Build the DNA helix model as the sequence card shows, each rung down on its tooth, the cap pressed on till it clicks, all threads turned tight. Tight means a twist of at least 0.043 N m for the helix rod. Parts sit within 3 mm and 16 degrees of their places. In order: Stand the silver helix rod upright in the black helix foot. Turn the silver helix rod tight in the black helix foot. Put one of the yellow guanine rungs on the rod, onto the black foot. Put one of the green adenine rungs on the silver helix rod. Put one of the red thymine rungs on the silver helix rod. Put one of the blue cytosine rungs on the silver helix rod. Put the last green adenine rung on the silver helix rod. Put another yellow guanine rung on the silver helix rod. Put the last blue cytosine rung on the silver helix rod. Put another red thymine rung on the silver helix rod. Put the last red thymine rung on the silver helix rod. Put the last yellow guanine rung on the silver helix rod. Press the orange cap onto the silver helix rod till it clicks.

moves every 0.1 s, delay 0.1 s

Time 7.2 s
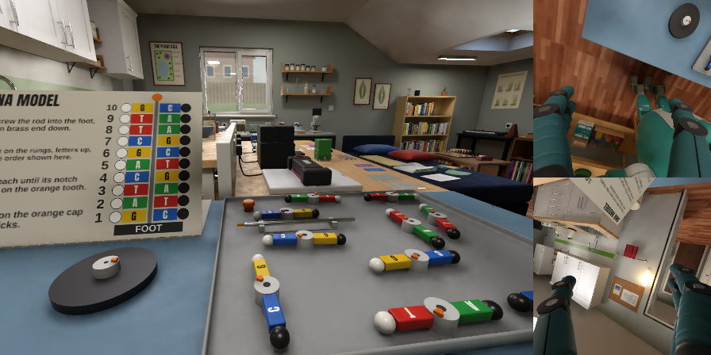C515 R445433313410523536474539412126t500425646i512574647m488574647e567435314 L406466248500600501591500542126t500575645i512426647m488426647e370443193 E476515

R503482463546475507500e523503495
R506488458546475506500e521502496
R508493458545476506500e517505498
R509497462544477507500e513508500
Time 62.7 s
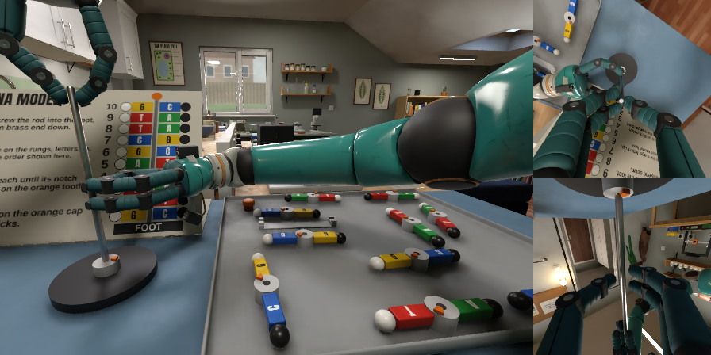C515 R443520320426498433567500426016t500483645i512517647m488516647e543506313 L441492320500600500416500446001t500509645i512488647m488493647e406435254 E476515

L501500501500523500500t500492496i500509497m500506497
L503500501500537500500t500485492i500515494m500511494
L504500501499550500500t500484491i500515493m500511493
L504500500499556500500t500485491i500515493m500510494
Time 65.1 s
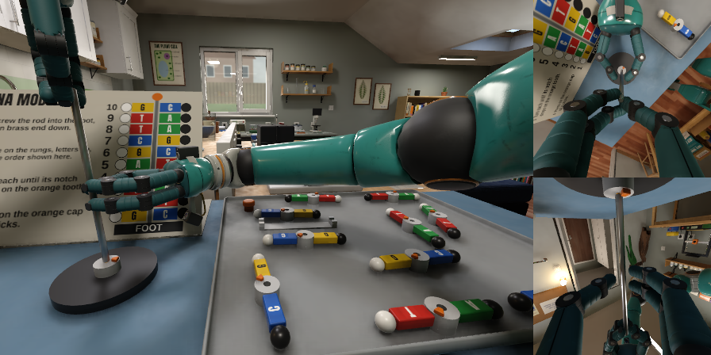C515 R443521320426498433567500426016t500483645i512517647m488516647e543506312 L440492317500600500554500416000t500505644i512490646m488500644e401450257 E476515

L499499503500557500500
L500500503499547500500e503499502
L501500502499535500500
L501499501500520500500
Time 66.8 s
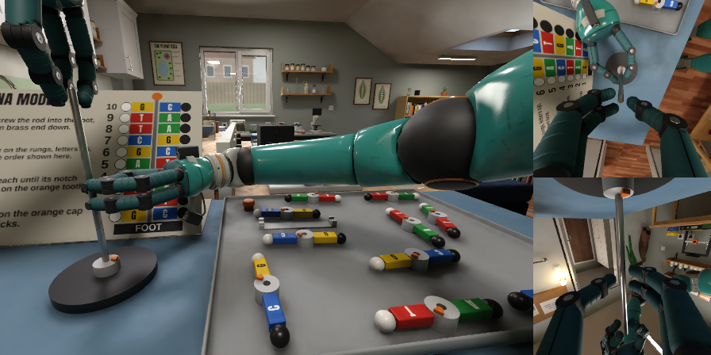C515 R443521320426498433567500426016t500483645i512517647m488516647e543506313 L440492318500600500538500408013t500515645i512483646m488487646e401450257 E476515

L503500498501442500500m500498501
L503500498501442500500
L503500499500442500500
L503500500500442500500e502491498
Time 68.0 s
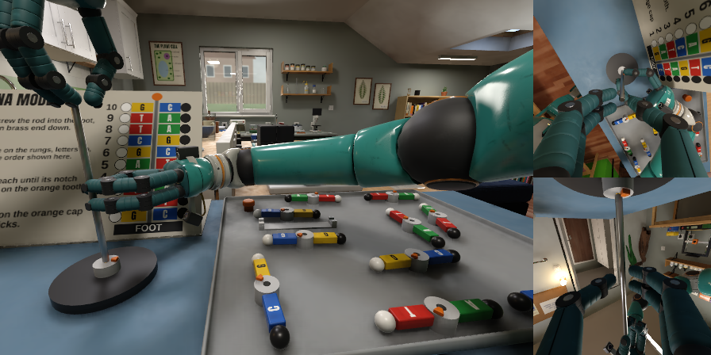C515 R443521320426498433567500426016t500483645i512517647m488516647e543506312 L444492318500600500518500598014t500516645i512484646m488485647e403443257 E476515

L499500504500442501500
L498500503501442501500
L497500503501442500500
L496500502501443500500e502491498
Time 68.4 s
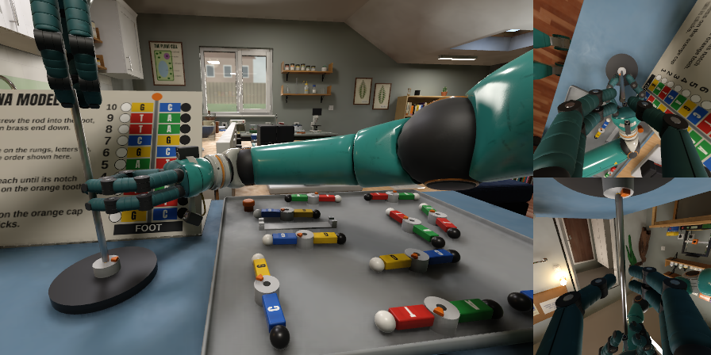C515 R443521320426498433567500426016t500483645i512517647m488516647e543506312 L443492320500600500437500578014t500516645i512484646m488485647e405441257 E476515

L496500501500442500500
L496499501501442500500
L496500500501442500500
L496499499500444500500
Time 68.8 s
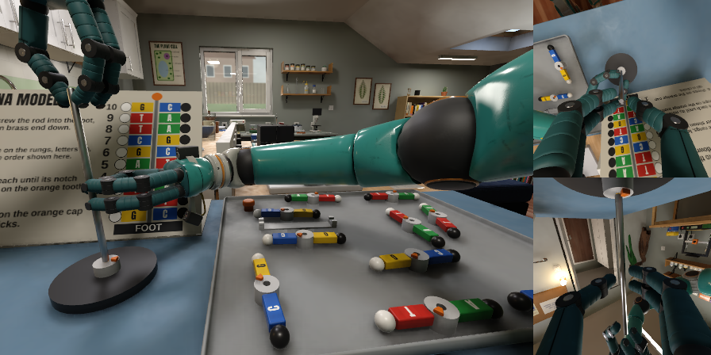C515 R443521320426498433567500426016t500483645i512517647m488516647e543506312 L442492321500600500400500503014t500516645i512484646m488485647e406438256 E476515

L497500498500454500500
L498500499500465500500
L499500499500480500500
hold
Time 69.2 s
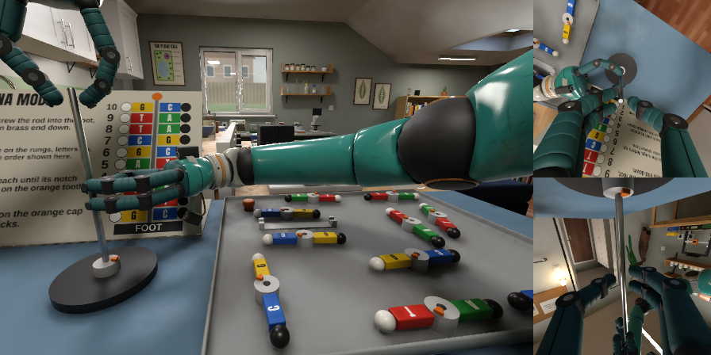C515 R443521320426498433567500426016t500483645i512517647m488516647e543506313 L441492320500600500417500444014t500516645i512484646m488485647e406436255 E476515

hold
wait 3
L500501500
hold
hold
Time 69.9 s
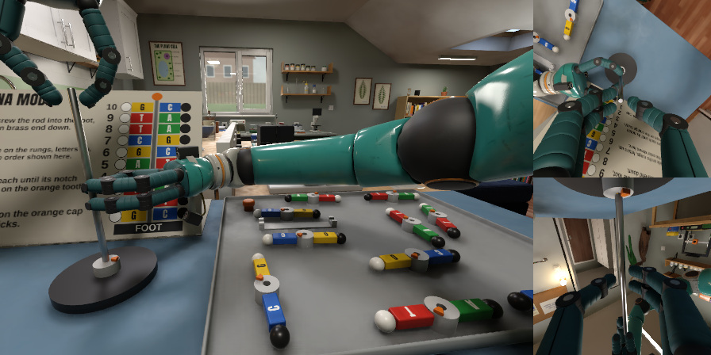C515 R443521320426498433567500426016t500483645i512517647m488516647e543506312 L441492320500600500418500442014t500516645i512484646m488485647e406435255 E476515

hold
Lt500496500i500505500m500505500
L500499501
L500499501501501500500m500505500
L500499500501502500500t500496500i500505500m500505500
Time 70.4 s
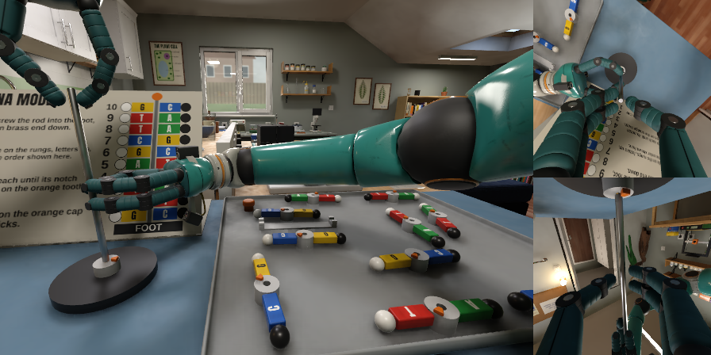C515 R443521320426498433567500426016t500483645i512517647m488516647e543506312 L441492320500600500418500443008t500513645i512488647m488489647e406435255 E476515

L500500500500503500500t500496501i500499500m500505500
L500500500500506500500i500499500m500505500
L500500500500513500500t500496500m500504500
L501500501499522500500t500498499i500504499m500502499
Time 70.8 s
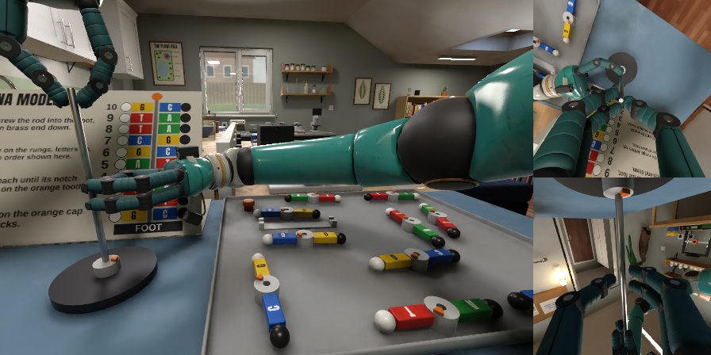C515 R443521320426498433567500426016t500483645i512517647m488516647e543506312 L441492320500600501414500449002t500509646i512487647m488494647e405436255 E476515

L503500501499537500500t500491495i500511496m500507496
L504500501500551500500t500483490i500517493m500513493
L504500501500557500500t500478486i500520490m500516491
L504500500499557500500i500519491
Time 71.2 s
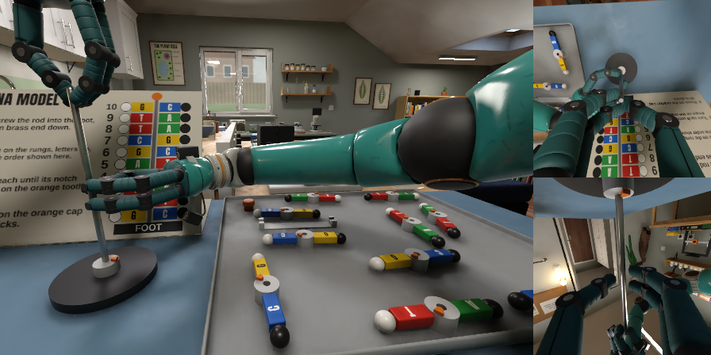C515 R443521320426498433567500426016t500483645i512517647m488516647e543506312 L442492321500600500400500507000t500506644i512490646m488499644e405438256 E476515

L504500499499557500500t500480488i500520491e501503502
L504499498500558500500
L503499497500558500500
L502499496500558500500
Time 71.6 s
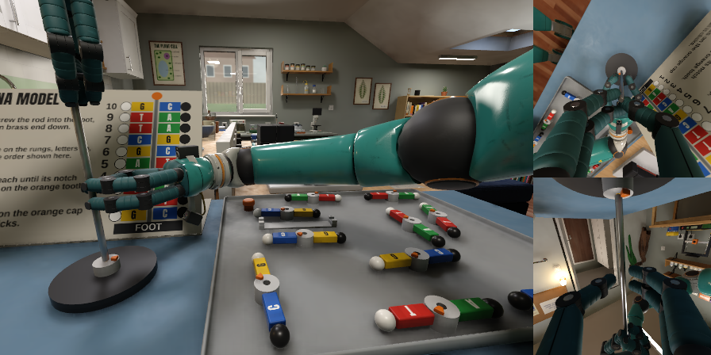C515 R443520320426498433567500426016t500483645i512517647m488516647e543506313 L443492320500600500440500580000t500505643i512490646m488500644e405440257 E476515

L502499496499558500500
L501499496499557500500
L500500496500557500500
L499500496500557500500
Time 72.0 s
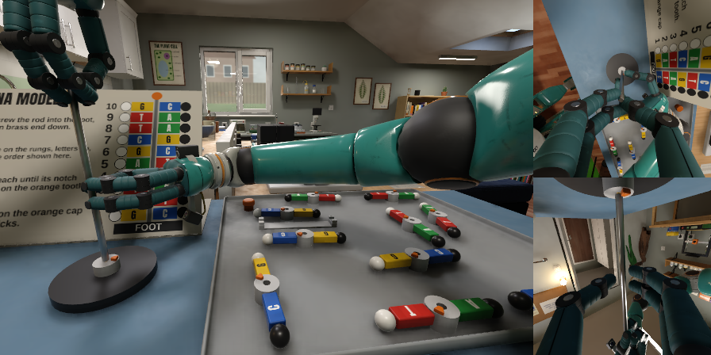C515 R443520320426498433567500426016t500483645i512517647m488516647e543506313 L444492319500600500521500598000t500505643i512490646m488500644e404443257 E476515

L499499496500558500500
L498499497499558500500
L497500497499558500500
L497500498500558500500e497502498
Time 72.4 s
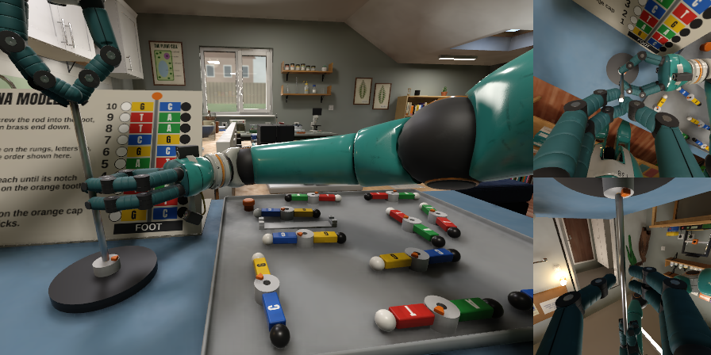C515 R443520320426498433567500426016t500483645i512517647m488516647e543506313 L443492317500600500587500548000t500505643i512490646m488500644e402446257 E476515

L497499499500558500500
L496500499499558500500
L496500500499558500500t500481489i500521489
L497499502499558500500
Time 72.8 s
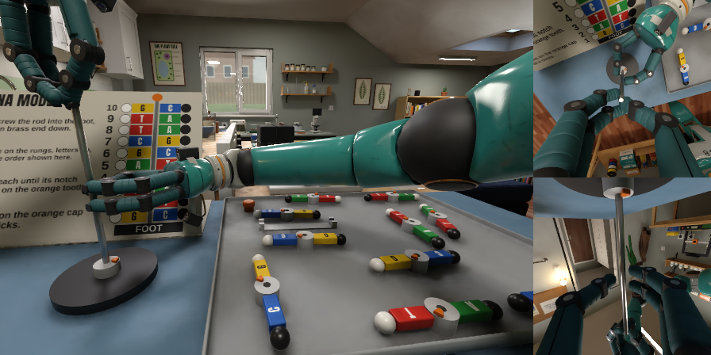C515 R443521320426498433567500426016t500483645i512517647m488516647e543506312 L441493317499600500594501465000t500505643i512490647m488500644e401448256 E476515

L497500502499558499500
L498500502499558499500
L499499503500557500500
L500499503500556500500
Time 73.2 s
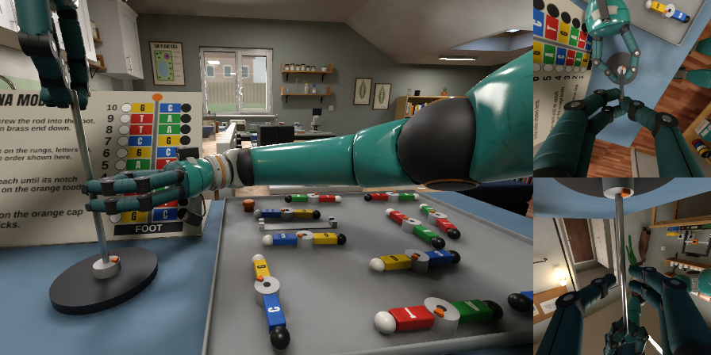C515 R443521320426498433567500426016t500483645i512517647m488516647e543506312 L440493318500600500535500406000t500505643i512490646m488500644e401450257 E476515

L500500503500547500500
L500500502499535500500
L501499501499519500500
L501499500500507500500
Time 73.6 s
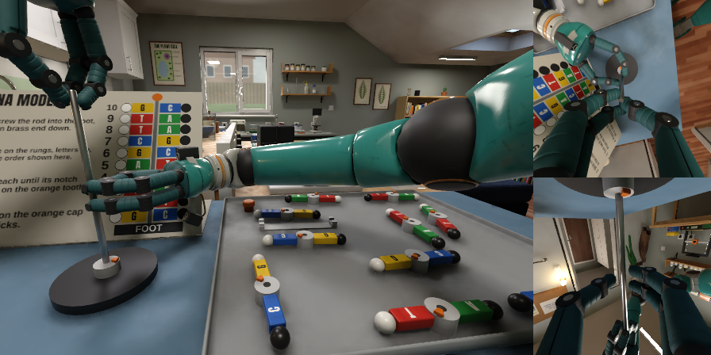C515 R443521320426498433567500426016t500483645i512517647m488516647e543506312 L440493319500600500474500403000t500505644i512490646m488500644e402452258 E476515

hold
hold
Lt500486492i500516492m500509495
L500500500500499500500t500495498i500506498m500503499
L500500500500497500500t500501500i500499500m500499500
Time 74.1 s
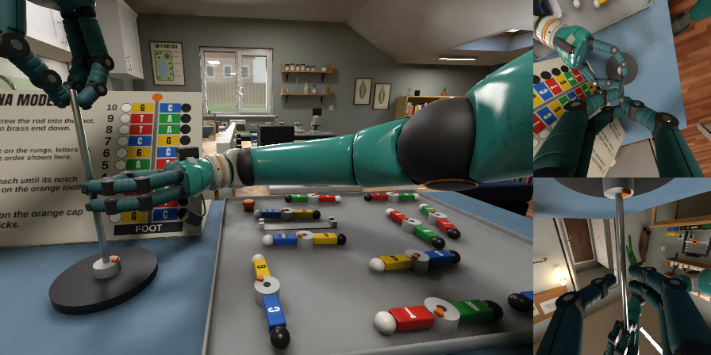C515 R443521320426498433567500426016t500483645i512517647m488516647e543506312 L440493319500600500471500404000t500505644i512490646m488500644e402452258 E476515

L501500499500495500500t500502500i500498500m500498500
L501500499500487500500t500503500i500497500m500497500
L500500498500475500500t500504500i500496500m500496500
L501500497500460500500t500508501i500494500m500490502
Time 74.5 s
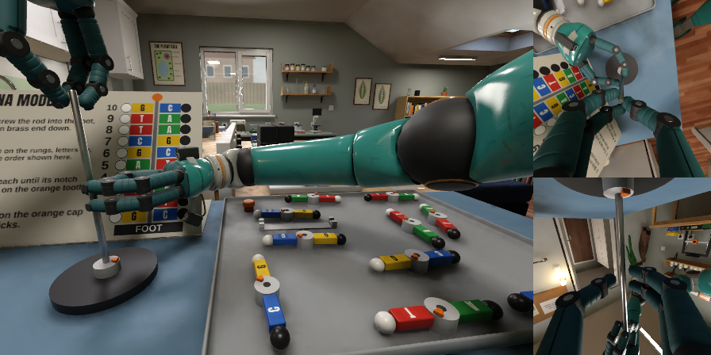C515 R443521320426498433567500426016t500483645i512517647m488516647e543506312 L440493319500600500481500402000t500508644i512488647m488498644e401452258 E476515

L501500497500448500500t500508501i500497500m500489502e499493498
L501500497500442501500i500499500m500491502
L502500497500440500500t500502500i500501500m500494501
L503499498501440500500
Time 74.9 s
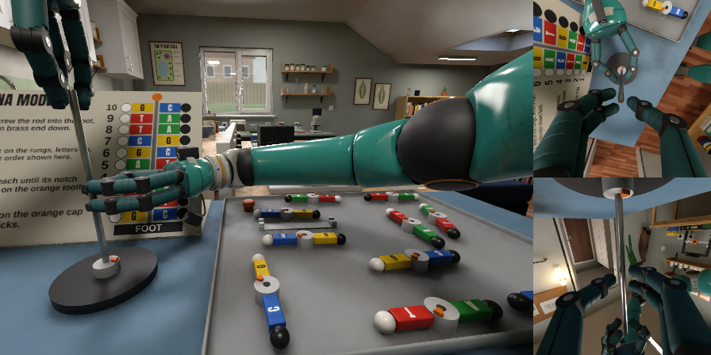C515 R443521320426498433567500426016t500483645i512517647m488516647e543506312 L440493317500600500550500413013t500516645i512484647m488488646e401450257 E476515

L503500498501441500500
L504500499500441500500
L504500500500441500500
L504500501501441500500
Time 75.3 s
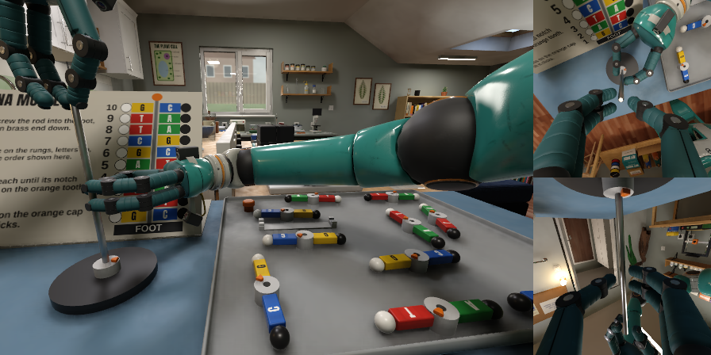C515 R443521320426498433567500426016t500483645i512517647m488516647e543506312 L442492317500600500599500483015t500516645i512484647m488485646e401448256 E476515

L504500502501440500500
L503500503500441500500e504490499
L502500503500441500500
L501499503501441500500
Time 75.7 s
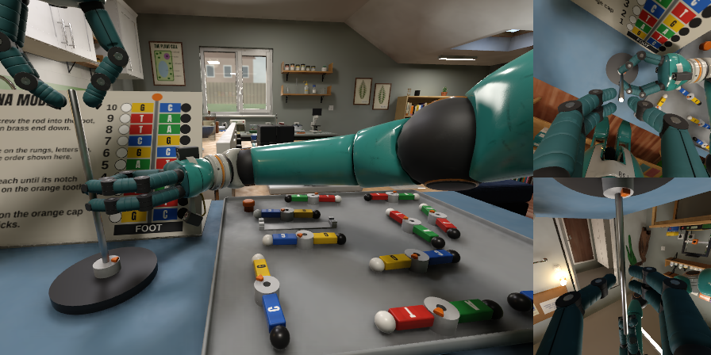C515 R443521320426498433567500426016t500483645i512517647m488516647e543506312 L443493318500600500576500565015t500516645i512484647m488485646e403445257 E476515

L501500504501440500500
L500500504500441500500
L499500504500441500500
L498499504501441500500
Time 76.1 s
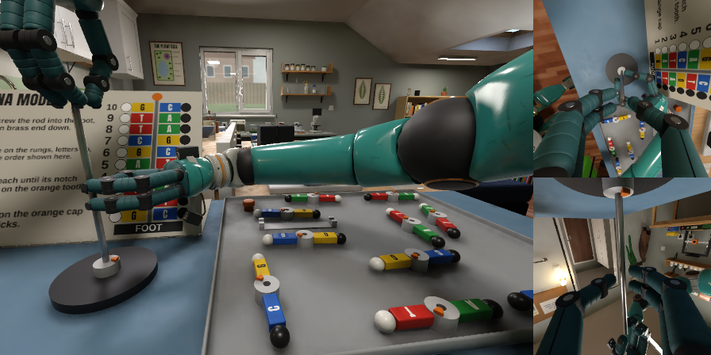C515 R443521320426498433567500426016t500483645i512517647m488516647e543506312 L444492319500600500499500600015t500516645i512484647m488485646e404442257 E476515

L497500503501441500500
L497500502500441500500
L497500502500442500500
L497500501500451500500
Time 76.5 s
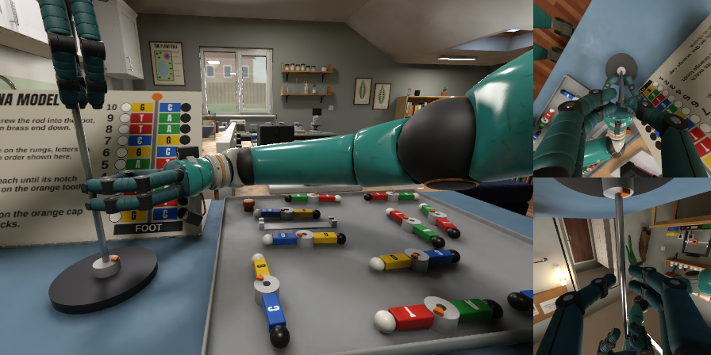C515 R443521320426498433567500426016t500483645i512517647m488516647e543506312 L443492320500600500422500563015t500516645i512484647m488485646e405440257 E476515

L497500500500463500500
L498500500500480500500
hold
hold
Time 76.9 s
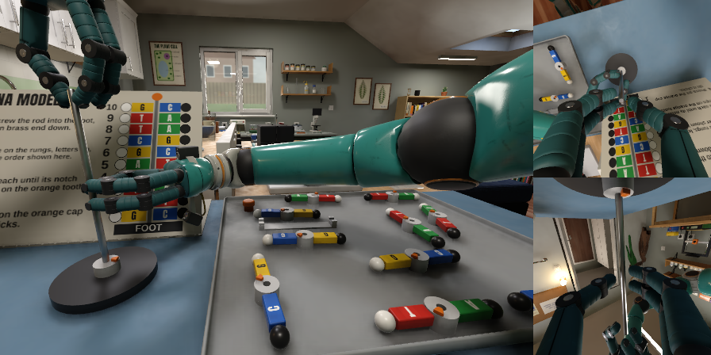C515 R443521320426498433567500426016t500483645i512517647m488516647e543506312 L442492321500600500401500513015t500516645i512484647m488485646e406439256 E476515

hold
L501499500t500496501i500505500m500505500
hold
L501499500501501500500t500496500i500505500
L500500500501502500500t500494500i500505500m500505500
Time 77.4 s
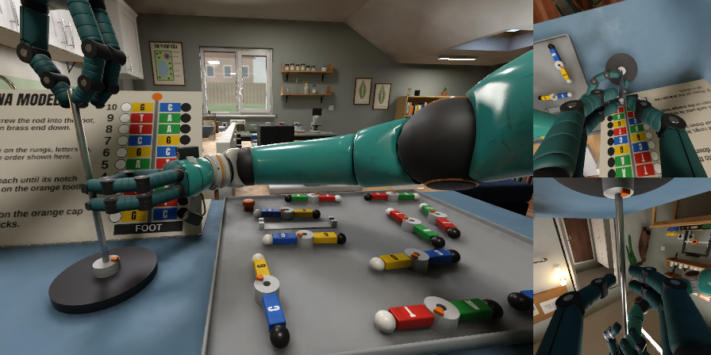C515 R443521320426498433567500426016t500483645i512517647m488516647e543506312 L442492321500600500401500513009t500514646i512487647m488488647e406439256 E476515

L500500500500503500500t500494500i500505500m500505500
L500500500500505500500i500501500m500505500
L501500500500512501500t500499500i500502499m500501500
L501501500499522501500t500491495i500509496m500506497
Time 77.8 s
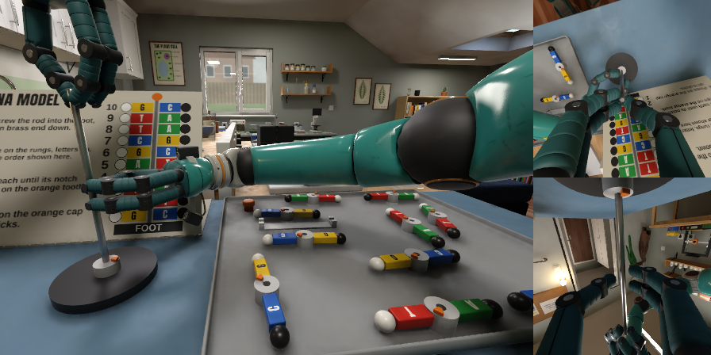C515 R443521320426498433567500426016t500483645i512517647m488516647e543506312 L442492321500600501402500517000t500509646i512490648m488493647e405439256 E476515

L503501499499536500500t500482490i500517492m500512494
L503500499499548500500t500477486i500522489m500517491
L503499498500554500500m500513493
L503499497500555500500i500522489m500512493
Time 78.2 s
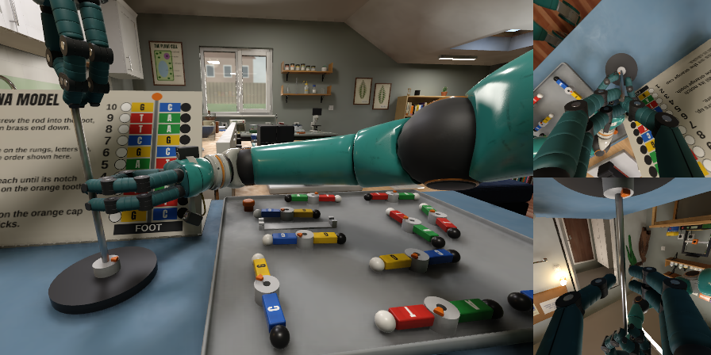C515 R443521320426498433567500426016t500483645i512517647m488516647e543506312 L443492320499600500422500562000t500505644i512491647m488499644e405440257 E476515

L502499497499555500500m500511494
L502499497499555500500e499502500
L501499497500555500500t500480488
L500499496500556500500
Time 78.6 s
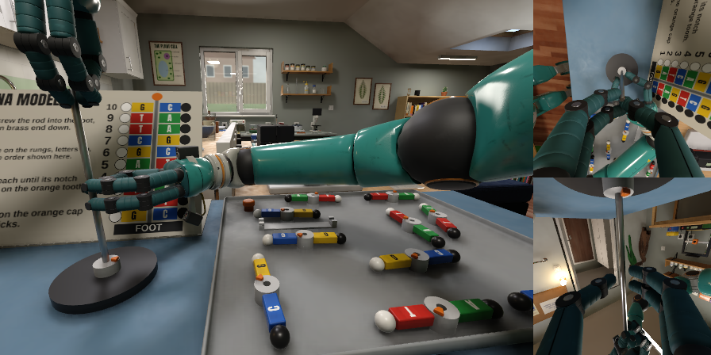C515 R443521320426498433567500426016t500483645i512517647m488516647e543506312 L444492319500600500492500600000t500505644i512491647m488500643e405443257 E476515

L499499496499556500500t500482490i500520490m500509495
L499499497499554500500t500481489i500521490m500510495
L499499498500545500500t500480488i500522489m500511494
L499499499500533500500t500482490i500521490m500509495
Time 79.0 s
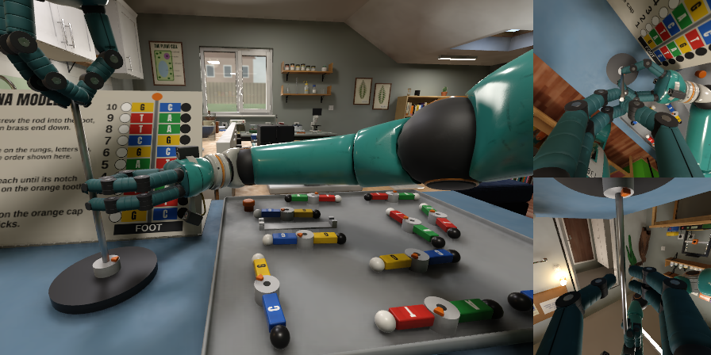C515 R443521320426498433567500426016t500483645i512517647m488516647e543506312 L444492318500600500568500574000t500505644i512491647m488500643e403445257 E476515

L500499500500518500500t500488494i500516493m500505498
L501499500t500492496i500513494m500502499
L501500500500501500500
Lt500489494i500516493m500505497
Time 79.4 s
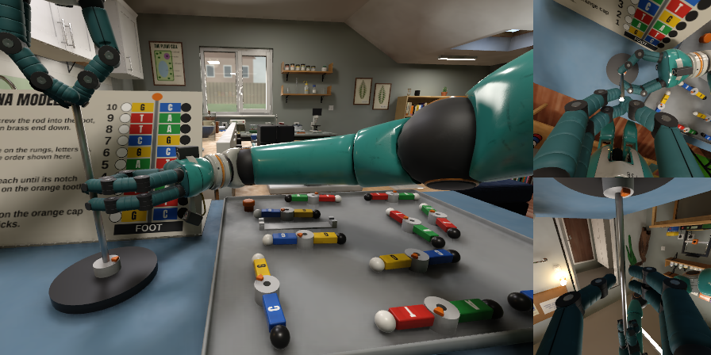C515 R443521320426498433567500426016t500483645i512517647m488516647e543506312 L443492317499600501587500549000t500505644i512490647m488499644e402446257 E476515

Lt500485492i500519492m500508496
L501500500499503499500t500483490i500520490m500510495
L501500500499507499500t500481489i500522489m500511494
L501500500500508499500t500480488i500523488m500511494
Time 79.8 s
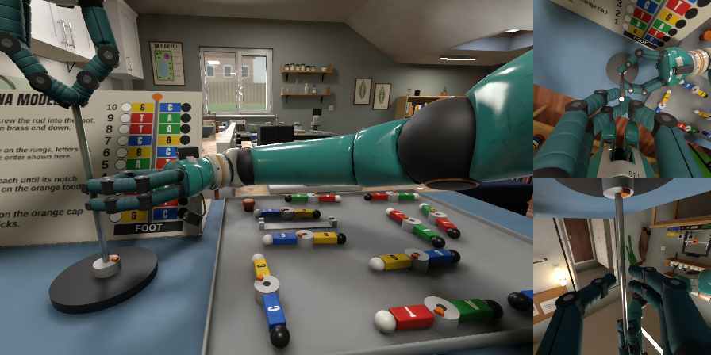C515 R443521320426498433567500426016t500483645i512517647m488516647e543506312 L443492317500600500589500546000t500505644i512491647m488500644e402446257 E476515

L501500500500508500500m500511494
L500500500500508500500
L500500500500509500500
L500500500500509500500
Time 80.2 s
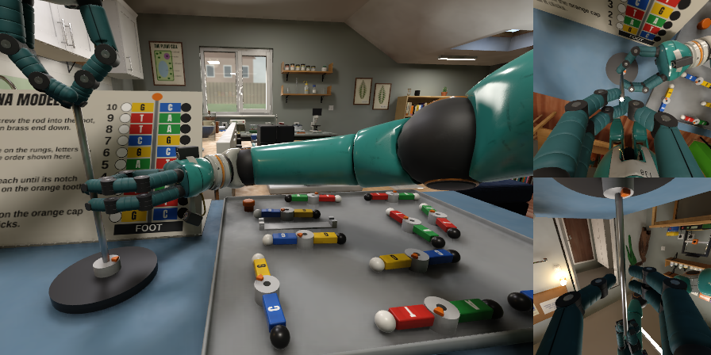C515 R443521320426498433567500426016t500483645i512517647m488516647e543506312 L443492317500600500594500535000t500504644i512491647m488500643e402447257 E476515

L501500500499508500500
L501500500499508500500
L500500500500508500500
L500500500500508500500
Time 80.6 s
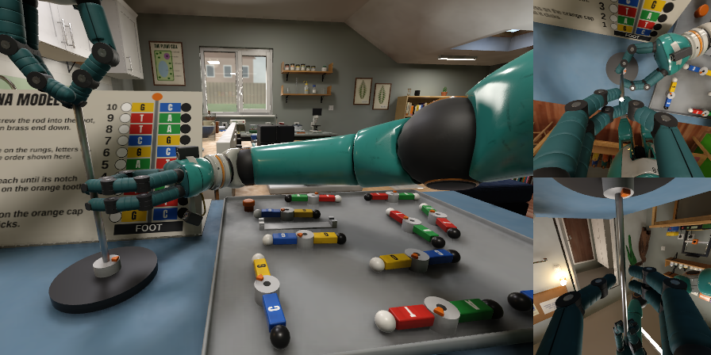C515 R443521320426498433567500426016t500483645i512517647m488516647e543506312 L443492317500600500597500523000t500504644i512491647m488500643e402447257 E476515

L500500500500508499500
L500500500500509499500
L500500500500509500500
L500500500500508500500
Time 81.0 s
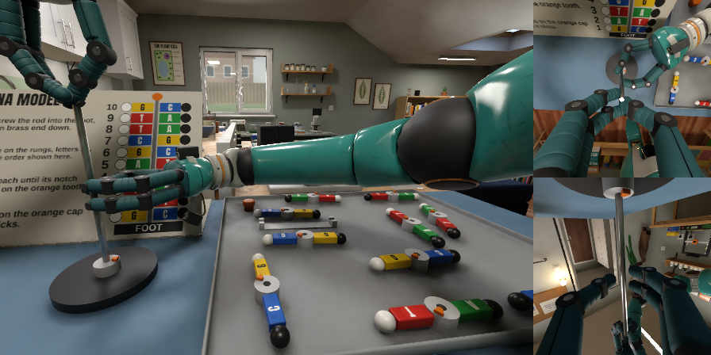C515 R443521320426498433567500426016t500483645i512517647m488516647e543506312 L443492317500600500599500511000t500504644i512491647m488500643e402447257 E476515

L501500500500508500500
L500500500500508500500t500481489i500524487
L500500500499509500500
L500500500499509500500
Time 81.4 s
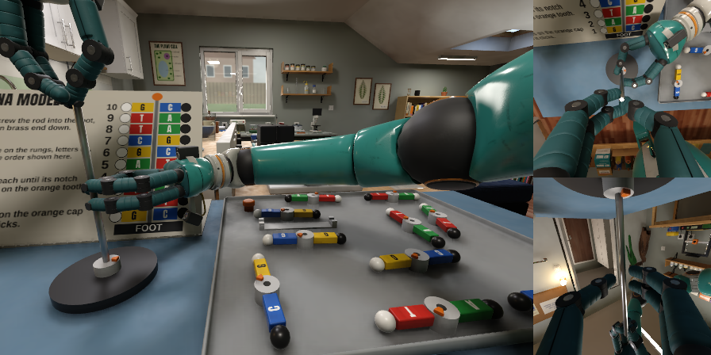C515 R443521320426498433567500426016t500483645i512517647m488516647e543506312 L442492317500600500600500499000t500504644i512491647m488500643e401448257 E476515

L501500500500508500500
L501500500500508500500
L500500500500508500500
L500500500500508500500
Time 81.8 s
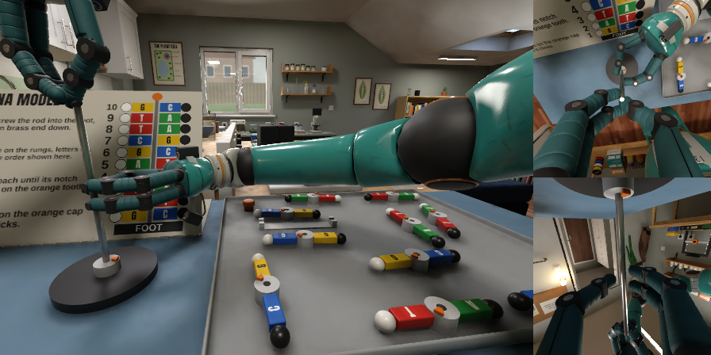C515 R443521320426498433567500426016t500483645i512517647m488516647e543506312 L442492317500600500599500487000t500504644i512491647m488500643e401448257 E476515

L501500500500508500500
L501500500500506499500t500479487i500521490
L501500500500504499500
L500500500500503500500
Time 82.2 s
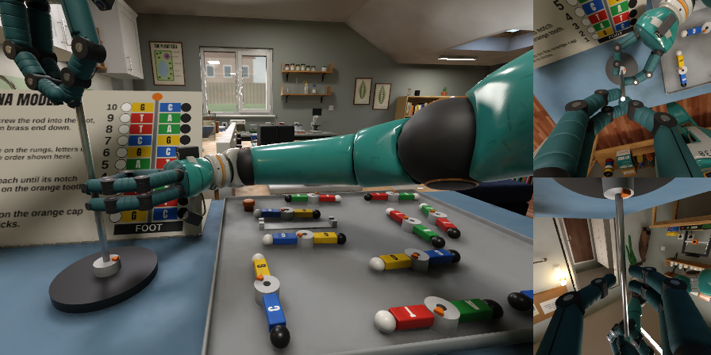C515 R443521320426498433567500426016t500483645i512517647m488516647e543506312 L442492317500600500597500478000t500502643i512494646m488500643e401448257 E476515

L501500500499503500500t500483489m500513493
L501500500499503500500
L501500500500503500500
L500500500500505500500
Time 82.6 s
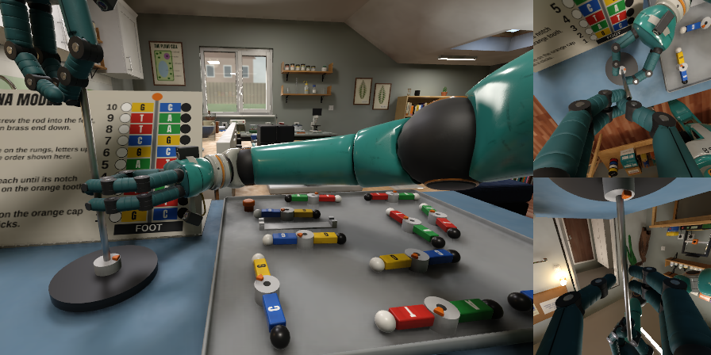C515 R443521320426498433567500426016t500483645i512517647m488516647e543506312 L442492317500600500596500473000t500501642i512497645m488499644e401449257 E476515

L500500500500507500500
L501500500500508500500
L501500500500509500500
L500500500500509500500
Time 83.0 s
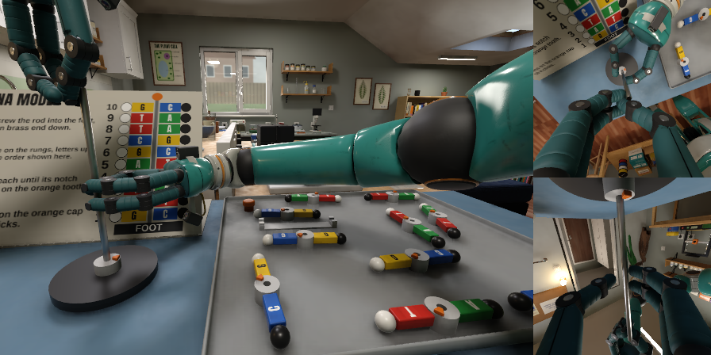C515 R443521320426498433567500426016t500483645i512517647m488516647e543506312 L442492317500600500593500464000t500501642i512497645m488499644e401449257 E476515

L500500500500508500500
L500500499499508500500
L500500499499508500500
L501500500500508500500
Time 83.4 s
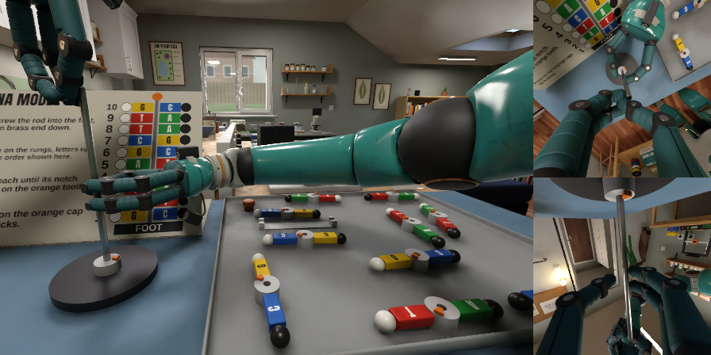C515 R443521320426498433567500426016t500483645i512517647m488516647e543506312 L441492317500600500588500452000t500501642i512497645m488499644e401449257 E476515

L501500500500508500500
L500500500500508500500
L500500500500508500500
L500500500500508500500
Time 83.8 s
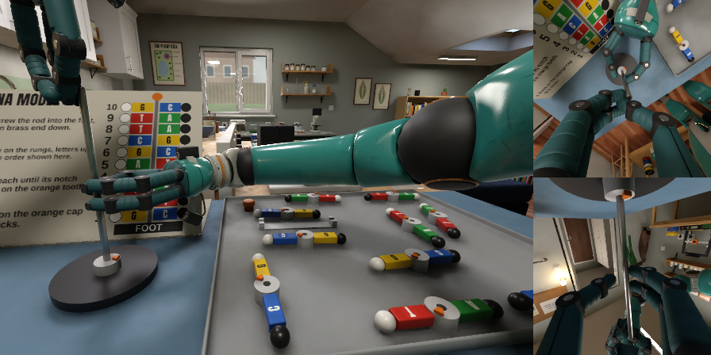C515 R443521320426498433567500426017t500483645i512517647m488517647e543506312 L441492317500600500582500442000t500501642i512497644m488499644e401449257 E476515

L501500500499508500500
L501500500499505500500
L501500500500502500500
hold
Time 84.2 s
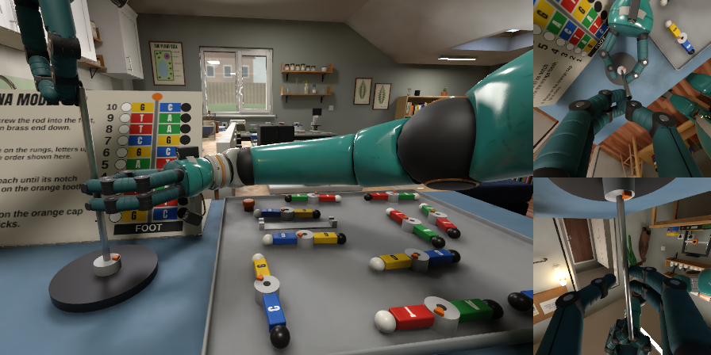C515 R443521320426498433567500426017t500483645i512517647m488517647e543506312 L441492317500600499576499435000t500501642i512497644m488499644e401450257 E476515

hold
Lt500486491i500512494m500510495
Rm500499500 Lt500499497i500501498m500499499
Lt500514502i500488501m500487502
Lt500519503i500484502m500483503
Li500486502
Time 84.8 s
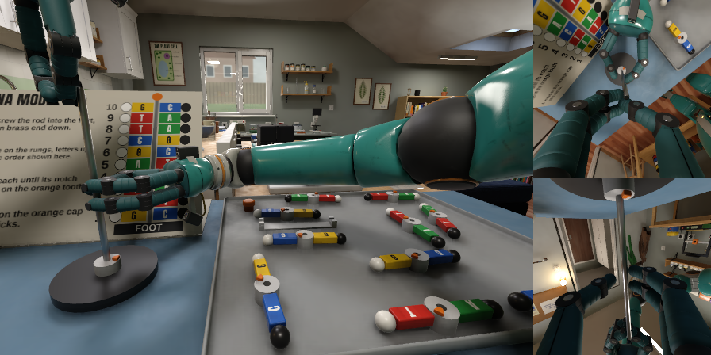C515 R443521320426498433567500426016t500483645i512517647m488516647e543506312 L441492317500600500576499435000t500507643i512491645m488493644e401450257 E476515

Lt500510502i500491501
Li500497500
Lt500501500
Li500501500
hold
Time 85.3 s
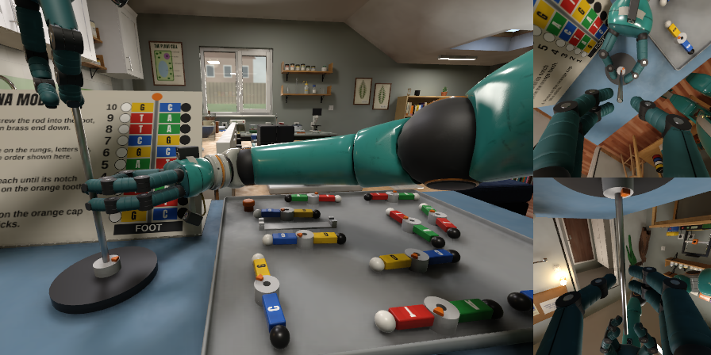C515 R443521320426498433567500426016t500483645i512517647m488516647e543506312 L441492317500600500576499435022t500520645i512481647m488481647e401450257 E476515

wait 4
Rt500505500i500494500m500495500
hold
Ri500494500m500495500
Rt500505500i500494500m500495500
Rt500505500i500499499m500499499
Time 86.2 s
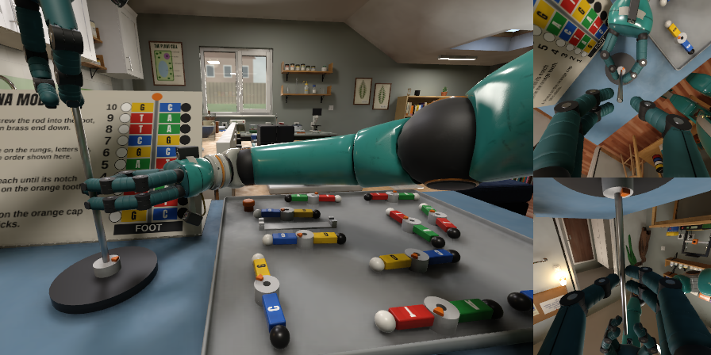C515 R443521320426498433567500426007t500488645i512512647m488512647e543506312 L441492317500600500576499435022t500520645i512481647m488481647e401450257 E476515

Rt500502500
Rt500508496i500491496m500492497
Rt500516491i500483493m500484494
Rt500523486i500478490m500479490
Rm500480491
hold
R500500500500502500500 L499497499t500504500i500496500m500496500
